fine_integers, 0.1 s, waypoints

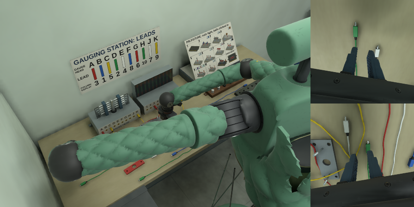R 533 325 82, 0 0 -100, -89 -46 0, 22. L 375 854 81, 0 0 -100, 100 10 0, 22. Base. Camera -453 633 1332, 68 -16 -72, -29 -96 -5
53309,32458,8204,26784,-16369,-10,2180,37451,85435,8108,21119,23234,-42,2180,0,0,0

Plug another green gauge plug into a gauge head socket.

51587,32981,7404,25208,-18672,-35,2180,35121,87397,7308,18868,25135,44,2180,-16,48,7
